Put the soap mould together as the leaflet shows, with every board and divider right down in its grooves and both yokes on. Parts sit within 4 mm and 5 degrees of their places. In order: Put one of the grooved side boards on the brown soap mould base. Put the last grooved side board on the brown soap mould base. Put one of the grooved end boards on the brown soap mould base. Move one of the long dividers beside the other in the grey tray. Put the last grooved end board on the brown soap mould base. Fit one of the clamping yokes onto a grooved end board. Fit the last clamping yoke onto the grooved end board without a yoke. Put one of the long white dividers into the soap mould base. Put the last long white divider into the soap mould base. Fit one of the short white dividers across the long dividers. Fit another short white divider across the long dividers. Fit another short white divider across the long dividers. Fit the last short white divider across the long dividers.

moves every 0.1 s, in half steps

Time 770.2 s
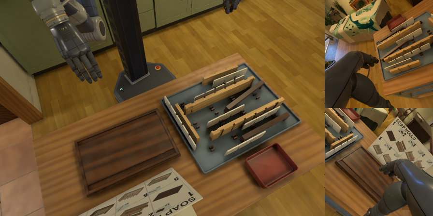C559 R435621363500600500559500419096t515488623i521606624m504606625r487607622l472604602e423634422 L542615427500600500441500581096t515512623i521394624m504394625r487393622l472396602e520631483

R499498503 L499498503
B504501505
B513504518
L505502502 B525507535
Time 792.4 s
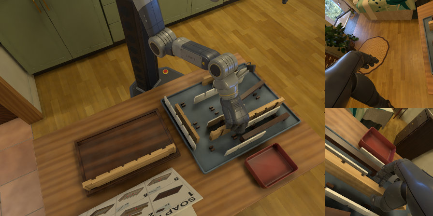C559 R555675336500600500546500411025t515527624i524567626m507566625r490540566l479539559e492647414 L597624448500600500417500555096t515512623i521394624m504394625r487393622l472396602e557640492

hold
hold
R501498502
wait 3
Rt500505500i499494500m499495500
hold
Rt500505500i500493500m500494500
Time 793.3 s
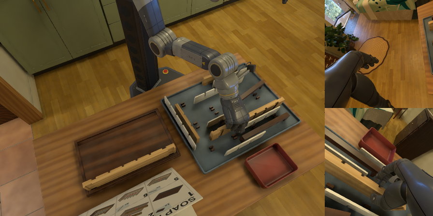C559 R556675336500600500546500411018t516530624i524563626m506563626r490540566l479539559e492647414 L597624448500600500417500555096t515512623i521394624m504394625r487393622l472396602e557640492

Rt499505500i500493500m500494500
Ri500495500m500494500
Rt500504499i499497499m500498499
R499498503t501512496i499494497m500496497r500500498l500501498
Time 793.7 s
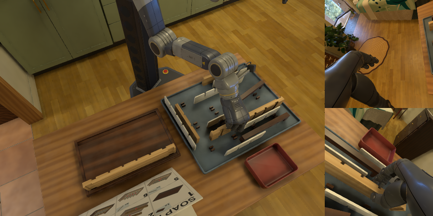C559 R556675336500600500546500411013t515531625i524559626m506559626r490540566l479539559e492647414 L597624448500600500417500555096t515512623i521394624m504394625r487393622l472396602e557640492

Rt502520493i498491496m499493496r500500497l501500497
Rt502521492i498490496m499491496r500500497l501501497
Ri498488496m499490496r500500497l501501497
Rr500500497
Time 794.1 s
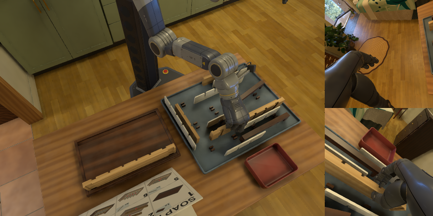C559 R556675336500600500546500411011t515533624i523559626m506559625r490540563l479540556e492647414 L597624448500600500417500555096t515512623i521394624m504394625r487393622l472396602e557640492

Rr500500497l500500498
Rt502520493r500500497l500500498
R494496500
R487496501r500501497l500501498
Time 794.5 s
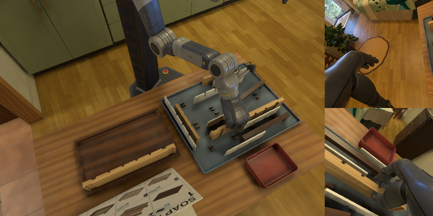C559 R555675336500600500546500411011t515533624i524559626m506559625r490540559l479540553e492647414 L597624448500600500417500555096t515512623i521394624m504394625r487393622l472396602e557640492

R478496500
R471498499500498500500
R470498500r500501499l500501499
R472498501500498500500
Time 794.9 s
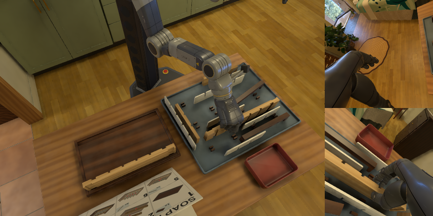C559 R550675335500600500547500412011t515533624i524559626m506559625r490541557l478541552e490648415 L597624448500600500417500555096t515512623i521394624m504394625r487393622l472396602e557640492

R476498499
R483498501r500501499
R490498502
hold
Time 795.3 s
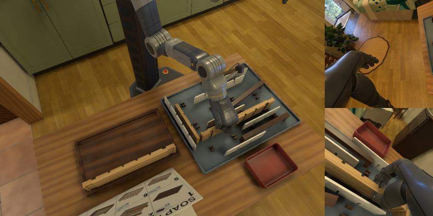C559 R546675335500600500547500412011t515533624i524559626m506559625r490542556l478542551e488649416 L597624448500600500417500555096t515512623i521394624m504394625r487393622l472396602e557640492

hold
hold
Rt501510497i499494498m500495498
Rt501500500i500499500m500499500
Rt500499500i500502500m500502500
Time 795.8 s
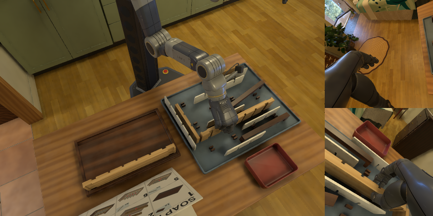C559 R546675335500600500547500412013t516531625i524559626m506559626r490542556l478542551e488649416 L597624448500600500417500555096t515512623i521394624m504394625r487393622l472396602e557640492

Rt500498500i500503500m500503500
Rt500497500i500504500m500504500
hold
Ri500504500m500503500r500499501l500499501
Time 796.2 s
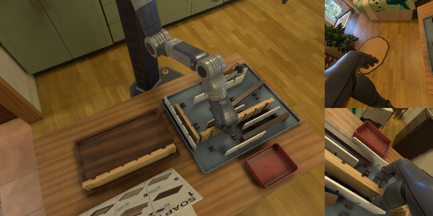C559 R546675335500600500547500412020t515528625i524563626m506563626r490542556l478542551e488649416 L597624448500600500417500555096t515512623i521394624m504394625r487393622l472396602e557640492

Rt500501500i500502500r500497503l500500503
Rt500501500r500498506l500499504
Rl501497504
Rr500500503l501498504
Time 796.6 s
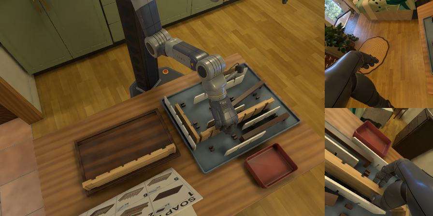C559 R546675335500600500547500412021t516529625i524565626m506565626r490540562l478539556e488649416 L597624448500600500417500555096t515512623i521394624m504394625r487393622l472396602e557640492

Rr500500502
Rr500500502
Rr500500502l500500502
Rr500500502
R499488503r500500502
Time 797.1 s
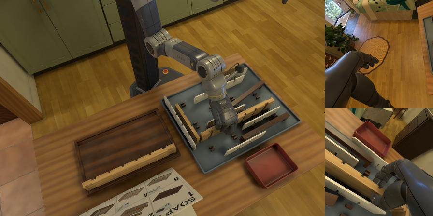C559 R546675335500600500547500412021t516529625i524565626m506565626r490540565l479539559e488649416 L597624448500600500417500555096t515512623i521394624m504394625r487393622l472396602e557640492

R498472501
R506458504
R519452514
R538464523500502500500
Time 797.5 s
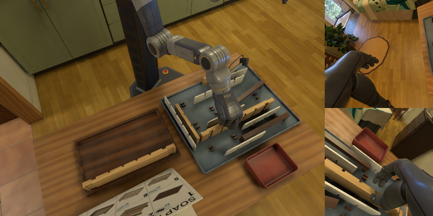C559 R549666337500600500547500412021t516529625i524565626m506565626r490540566l479539559e490648414 L597624448500600500417500555096t515512623i521394624m504394625r487393622l472396602e557640492

R559490532500504500500
R559510532
R545510524500502500500
R524506516
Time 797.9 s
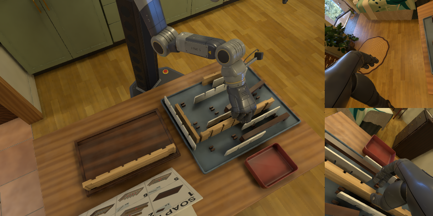C559 R561668342500600500545500411021t516529625i524565626m506565626r490540566l479539559e495646414 L598624448500600500417500555096t515512623i521394624m504394625r487393622l472396602e557640492

R508502508
hold
R499498503
hold
R499504503
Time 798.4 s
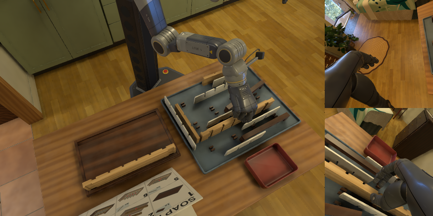C559 R561668343500600500545500411021t516529625i524565626m506565626r490540566l479539559e495646414 L597624448500600500417500555096t515512623i521394624m504394625r487393622l472396602e557640492

R498514501
R498522501
R499524503
R498520505
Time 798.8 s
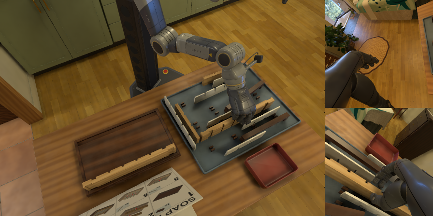C559 R561672343500600500545500411021t516529625i524565626m506565626r490540566l479539559e494647415 L597624448500600500417500555096t515512623i521394624m504394625r487393622l472396602e557640492

R499514503
R498508501
hold
hold
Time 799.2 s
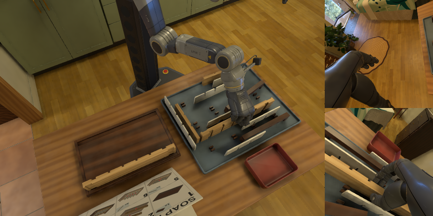C559 R561675343500600500545500411021t516529625i524565626m506565626r490540566l479539559e493647416 L597624448500600500417500555096t515512623i521394624m504394625r487393622l472396602e557640492

R499498503
hold
Rt499505500i500493500m500494500
hold
Rt500505500i500492499m500494500
Rt500502499i499496499m500498499
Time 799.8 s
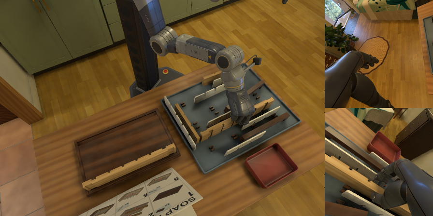C559 R561675343500600500545500411013t515532625i524560626m506560626r490540566l479539559e493647416 L597624448500600500417500555096t515512623i521394624m504394625r487393622l472396602e557640492

Rt501510497i499494498m500496498r500500499l500500499
Rt502518494i498491497m500493496r500500497l501500497
Rt502522492i498489496m500491496
Rr500500497
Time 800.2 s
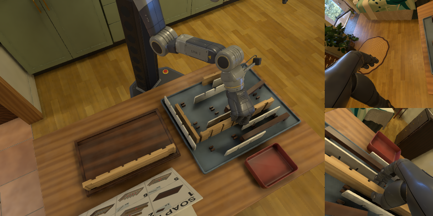C559 R561675343500600500545500411011t515533624i524559626m506559625r490540563l479539557e493647416 L597624448500600500417500555096t515512623i521394624m504394625r487393622l472396602e557640492

Ri498488496m499491496r500500497l500500498
Rl500500498
Rr500500497l500501498
Rr500500497l501501498
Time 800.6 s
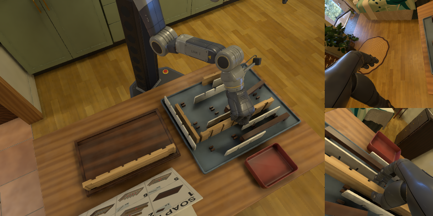C559 R561675343500600500545500411011t515533624i525559626m506559625r491540560l479540554e493647416 L597624448500600500417500555096t515512623i521394624m504394625r487393622l472396602e557640492

hold
R499486503r499501498l500501498
R501464502
R500444500
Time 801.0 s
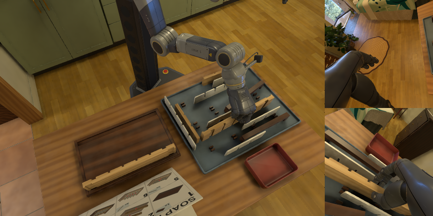C559 R561670343500600500545500411011t514533624i525559626m506559625r490540557l479541552e494647415 L597624448500600500417500555096t515512623i521394624m504394625r487393622l472396602e557640492

R498434501t503520493r500501499l500501499
R486432502
R468430501
R441444499500502500500t503521493r500502499
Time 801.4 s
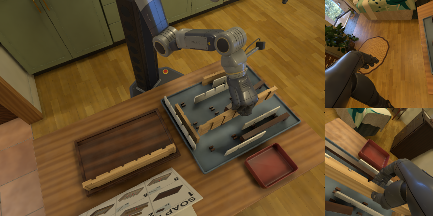C559 R557656342500600500545500411011t515533624i525558626m506559625r490541557l478542551e496645413 L598624448500600500417500555096t515512623i521394624m504394625r487393622l472396602e557640492

R412464498
R397484498
R397492498502500499500
R397496498
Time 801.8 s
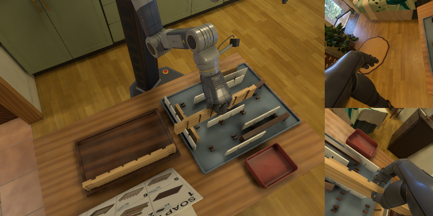C559 R535653342501600500544500410011t515533624i525559626m506559625r490543556l478542551e489648415 L597624448500600500417500555096t515512623i521394624m504394625r487393622l472396602e557640492

R396496496500502500500
R396494496
R396496496500502500500
R394498497
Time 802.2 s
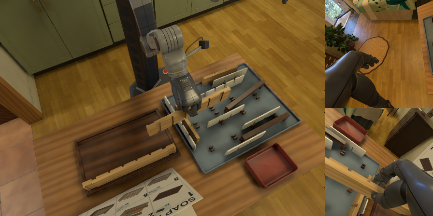C559 R512653340501600500543500410011t515533624i525559626m506559625r490543556l478542551e482651418 L597624448500600500417500555096t515512623i521394624m504394625r487393622l472396602e557640492

R393500497
R394498497500502500500
R396496496
R399496497
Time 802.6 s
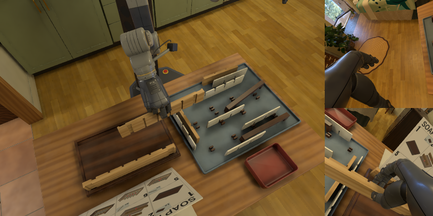C559 R489653339501600500542499409011t515533624i525559626m506559625r490543556l478542551e477652419 L597624447500600500417500555096t515512623i521394624m504394625r487393622l472396602e557640492

R400498499500502500500
R400498499
R397498498
R394500497
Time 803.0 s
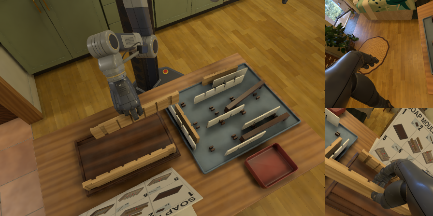C559 R466653338501600500541499409011t515533624i525559626m506559625r490543556l478542551e474651415 L597624447500600500417500555096t515512623i521394624m504394625r487393622l472396602e557640492

R397508498500502500500
R408524498
R425546497
R452554499t504521492i497488495
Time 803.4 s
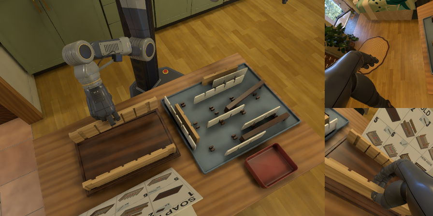C559 R447661337502600500541499409011t515533624i525558626m506559625r490543556l478542551e470650411 L597624447500600500417500555096t515512623i521394624m504394625r487393622l472396602e557640492

R479546502
R495530504
hold
hold
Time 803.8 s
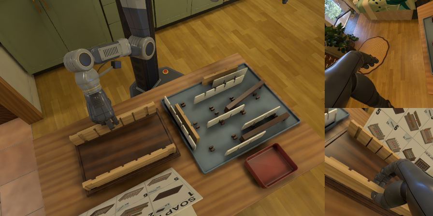C559 R446666337501600500541499409011t515533624i525559626m506559625r490543556l478542551e470652414 L597624448500600500417500555096t515512623i521394624m504394625r487393622l472396602e557640492

hold
hold
R502504506498504501500
R503512507
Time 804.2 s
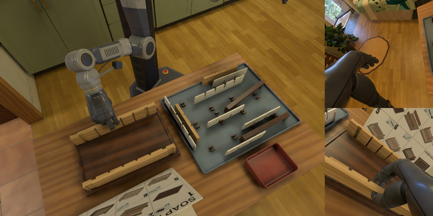C559 R446668337501600500539499408011t515533624i525559626m506559625r490543556l478542551e470652415 L597624447500600500417500555096t515512623i521394624m504394625r487393622l472396602e557640492

R502508506498502501500
hold
hold
hold
R498498501
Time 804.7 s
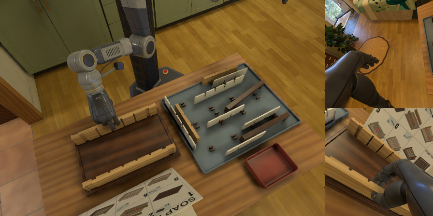C559 R447669337501600499539499408011t515533624i525559626m506559625r490543556l478542551e470652417 L597624447500600500417500555096t515512623i521394624m504394625r487393622l472396602e557640492

R498500501
R498504501
R499508503
R499508503
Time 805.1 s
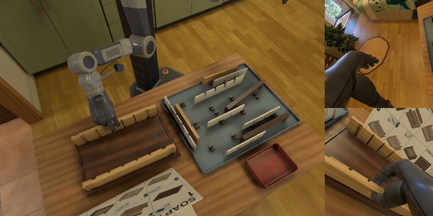C559 R446670337501600499539499408011t515533624i525559626m506559625r490543556l478542551e470653417 L597624447500600500417500555096t515512623i521394624m504394625r487393622l472396602e557640492

R499508503
R499508503
R497508503
hold
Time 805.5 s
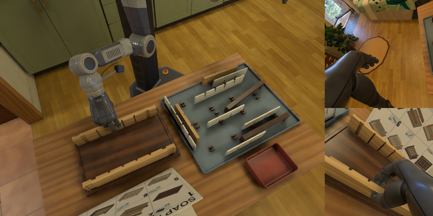C559 R446672337501600499539498408011t515533624i525559626m506559625r490543556l478542551e470653418 L597624448500600500417500555096t515512623i521394624m504394625r487393622l472396602e557640492

R498494501
hold
hold
hold
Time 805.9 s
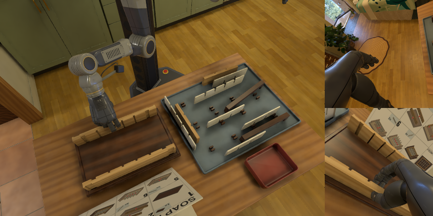C559 R446671337501600499539499408011t515533624i525559626m506559625r490543556l478542551e470653418 L597624447500600500417500555096t515512623i521394624m504394625r487393622l472396602e557640492

hold
hold
R499498503t502512497i498493498m500495498
Rt500501500i500499500m500499500
Rt500499500i500501500m500501500
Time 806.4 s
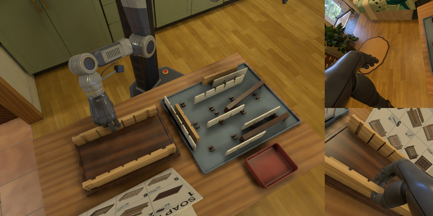C559 R446671337501600499539499408013t515532625i525559626m506560626r490543556l478542551e470653418 L597624447500600500417500555096t515512623i521394624m504394625r487393622l472396602e557640492

Rt500498500i500503500m500503500
Rt500497499i500504499m500504499
Rt500495500i500507500m500506500r500499502l500499501
Rt500496500i500506500r500498504l500498503
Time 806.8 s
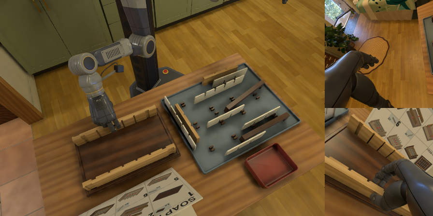C559 R446671337501600499539499408023t515528624i525565626m506565625r490542557l478541552e470653418 L597624447500600500417500555096t515512623i521394624m504394625r487393622l472396602e557640492

Rt500498500i499503500m500503500r500499503l501498506
Rr500499506l500499504
Rl500500503
Rr500499505l500500502
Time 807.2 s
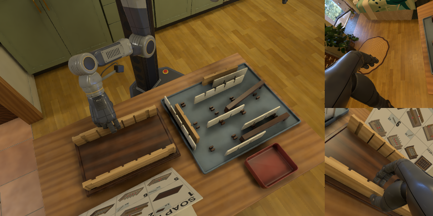C559 R446671337501600499539499408025t515527624i524567626m506567625r490541563l478540557e470653418 L597624447500600500417500555096t515512623i521394624m504394625r487393622l472396602e557640492

Rr500500502
Rr500500502l500500501
Rl500500501
hold
R499486503
R499464503l501499501
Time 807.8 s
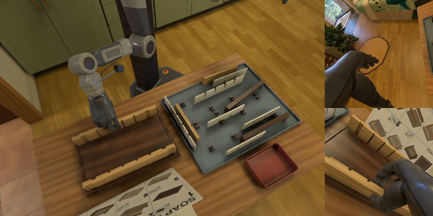C559 R446670337501600499539499408025t515527624i524567626m506567625r490540566l478540559e470653418 L597624447500600500417500555096t515512623i521394624m504394625r487393622l472396602e557640492

R513448505
R542446513
R571456520
R591476527
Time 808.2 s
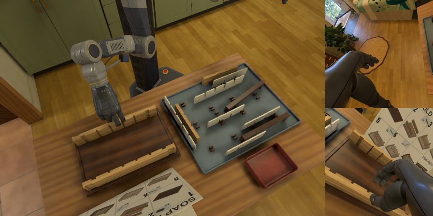C559 R455660339501600499539499408025t515527624i524567626m506567625r490540566l479539560e471652417 L597624447500600500417500555096t515512623i521394624m504394625r487393622l472396602e557640492

R599490530
R600496532
R603498533
R605498532
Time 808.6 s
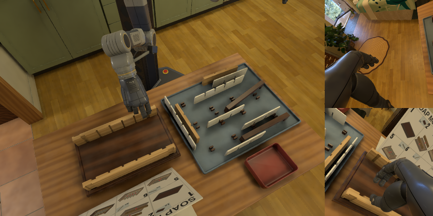C559 R477659345500600499539499408025t515527624i524567626m506567625r490540566l479539560e472655429 L597624448500600500417500555096t515512623i521394624m504394625r487393622l472396602e557640492

R605498532500500500500
R605498534
R604496535
R602496537502500499500
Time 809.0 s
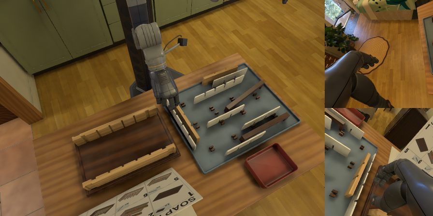C559 R501659352500600499539499408025t515527624i524567626m506567625r490540566l479539560e471655433 L597624448500600500417500555096t515512623i521394624m504394625r487393622l472396602e557640492

R598496543
R595496551
R589498562
R579498573
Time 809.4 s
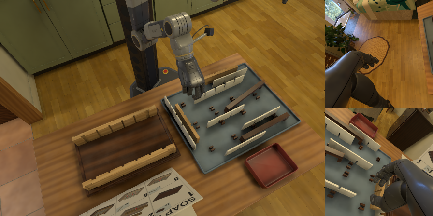C559 R522658363500600500538500408025t515527624i524567626m506567625r490540566l479539560e472655433 L597624448500600500417500555096t515512623i521394624m504394625r487393622l472396602e557640492

R564500586
R550502598
R537512599
R526534587
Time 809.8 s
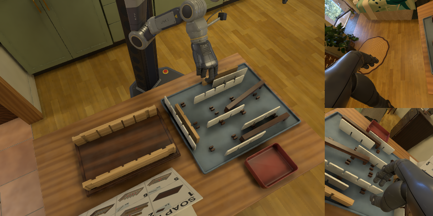C559 R534659383500600499538499408025t515527624i524567626m506567625r490540566l479539560e468655436 L597624448500600500417500555096t515512623i521394624m504394625r487393622l472396602e557640492

R516546563
R508548534
R503536512
R499516503
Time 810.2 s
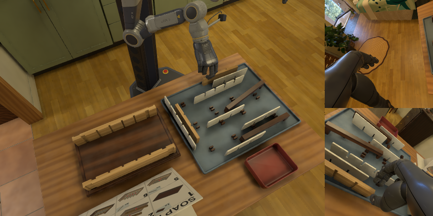C559 R537669392500600500538500408025t515527624i524567626m506567625r490540566l479539560e461655439 L597624448500600500417500555096t515512623i521394624m504394625r487393622l472396602e557640492

hold
hold
R499510498t500503500i500497500m500497500
R500522496m500498499
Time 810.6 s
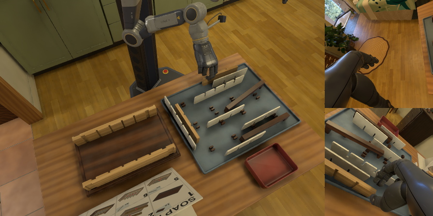C559 R537670392500600500539500408024t515527624i524566626m506566625r490540566l479539560e461655440 L597624448500600500417500555096t515512623i521394624m504394625r487393622l472396602e557640492

R500522496t500510498i499495499m500496499r500500498l500501498
R499516498t500502500i500498500m500499500r499500500l500501500
R500512500t500508498i500495499m500496499r500500499l500500499
R501512502t500499500i500499500m500500501r500500501l500500501
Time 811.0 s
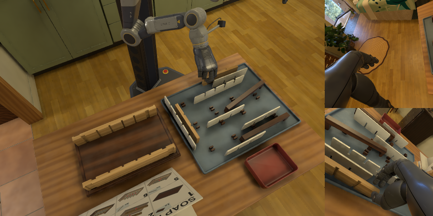C559 R537674391500600500539500408014t515534623i524562625m506563625r490540565l479540559e459655441 L597624448500600500417500555096t515512623i521394624m504394625r487393622l472396602e557640492

R499512503t500497501i500502500
R499512503t500495502l500500501
R498508501
Rt500499500
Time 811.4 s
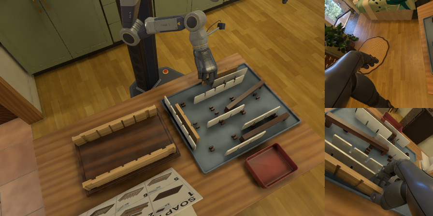C559 R537677391500600500539500408018t515530625i524563625m506563625r490540566l478539560e458655441 L597624448500600500417500555096t515512623i521394624m504394625r487393622l472396602e557640492

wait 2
R499498503
hold
Rt500505500i500496500m500495500
hold
Rt500505500i500495500m500494500
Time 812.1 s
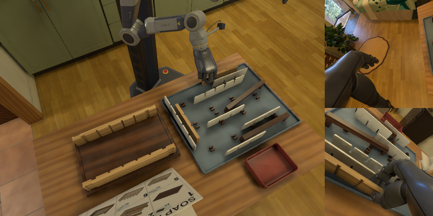C559 R537677391500600500539500408012t515534624i524561625m506560626r490540566l478539560e458655441 L597624448500600500417500555096t515512623i521394624m504394625r487393622l472396602e557640492

Rt500504500i500495500m500494500
Rt500499500i500495500m500499499
Rt500504498i500499499m500497498
Rt501513496i499497498m500495497r500500498l501500498
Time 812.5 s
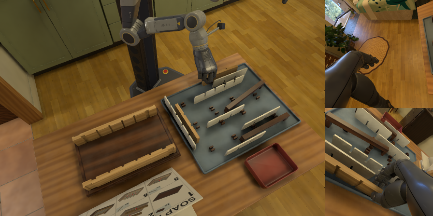C559 R537677391500600500539500408010t515533625i524557626m506558625r490540566l478539560e458655441 L597624448500600500417500555096t515512623i521394624m504394625r487393622l472396602e557640492

Rt502521493i498494497m500492497r500500497
Rt502521493i498491497m499491496l501500497
Rm499490496r500500497
Rm499489495r500500497l501500498
